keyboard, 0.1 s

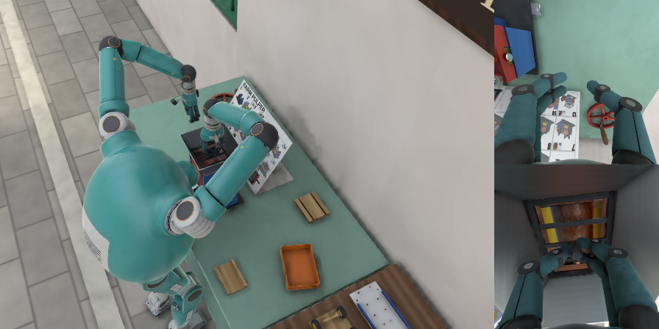R -88 1361 1172, -4 100 -2, -91 -5 -41, 4, tips 0 -15 144, 12 8 146, -12 4 146. L -193 1408 1419, 0 100 0, -49 0 87, 30, tips 0 24 145, 12 -22 146, -12 -23 146. Base. Camera 1581, 3 77 63, 100 -4 0

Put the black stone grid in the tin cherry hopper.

R> x2 thumb 0 -12 5 index 0 14 7 middle 0 8 4
